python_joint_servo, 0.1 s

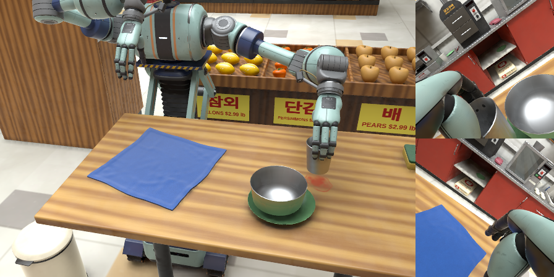R joints 118 16 -82 109 -97 98 -88, 453 32 281, 0 0 -100, 100 0 0, 96, tips 15 -12 123, 21 106 124, 4 106 125, -13 107 122. L joints 59 66 -29 71 73 -67 -8, 623 587 161, 18 -1 -98, -98 1 -18, 59, tips 15 -10 124, 21 -83 125, 3 -84 125, -13 -79 121. Torso joints 346. Camera 1468 532 717, -81 -23 -54, -24 97 -4
right.servo_j([2.061, 0.283, -1.438, 1.906, -1.699, 1.707, -1.539])
right.gripper.move(0.096)
right.move_thumb(0.015, -0.012, 0.123)
right.move_index(0.021, 0.106, 0.124)
right.move_middle(0.004, 0.106, 0.125)
right.move_ring(-0.013, 0.107, 0.122)
left.servo_j([1.024, 1.152, -0.497, 1.231, 1.267, -1.178, -0.142])
left.gripper.move(0.059)
left.move_thumb(0.015, -0.010, 0.124)
left.move_index(0.021, -0.083, 0.125)
left.move_middle(0.003, -0.084, 0.125)
left.move_ring(-0.013, -0.079, 0.121)
torso.move(0.346)

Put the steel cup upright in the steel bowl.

right.servo_j([2.061, 0.283, -1.438, 1.907, -1.699, 1.707, -1.538])
left.servo_j([1.051, 1.077, -0.535, 1.304, 1.166, -1.191, -0.011])
left.gripper.move(0.044)
left.move_thumb(0.015, -0.032, 0.121)
left.move_index(0.020, -0.071, 0.124)
left.move_middle(0.004, -0.076, 0.124)
left.move_ring(-0.012, -0.076, 0.121)
